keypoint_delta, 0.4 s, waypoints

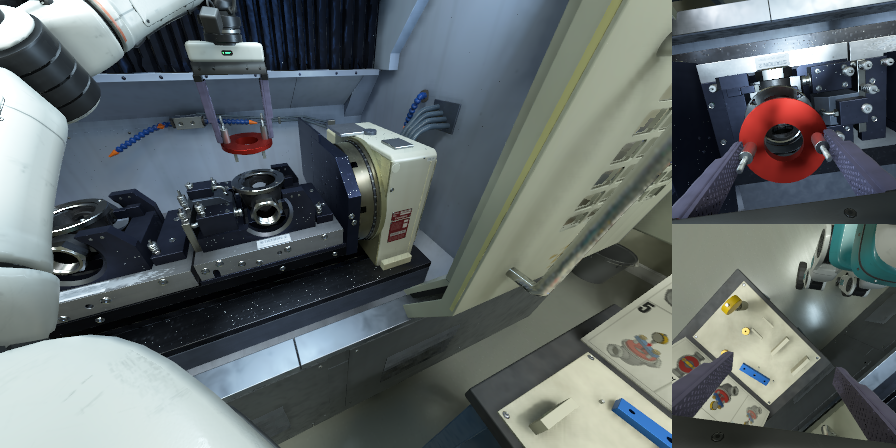R 368 122 -31, 0 100 0, -85 0 52, 128. L -211 143 542, -3 100 7, -93 0 -37, 101. Base. Camera 1389, 0 60 80, 100 0 0

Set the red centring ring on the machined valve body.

R500500500 L505542507511501502492501494 B500500500
